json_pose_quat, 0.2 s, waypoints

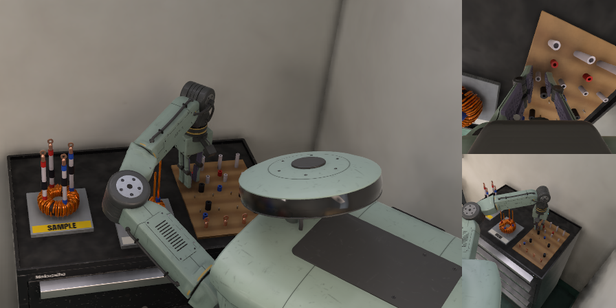R 629 -369 27, 0 0 -100, -34 -94 0, 22. Base. Camera -288 1022 1244, 41 -72 -56, -83 -56 10
{"arm": {"position": [0.629, -0.369, 0.027], "rotation": [0.001, 0.985, -0.173, -0.002], "gripper": 0.022}, "base": [0.000, 0.000, 0.000]}

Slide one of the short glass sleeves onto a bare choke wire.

{"arm": {"position": [0.629, -0.370, 0.027], "rotation": [-0.002, 0.986, -0.167, -0.001], "gripper": 0.000}}
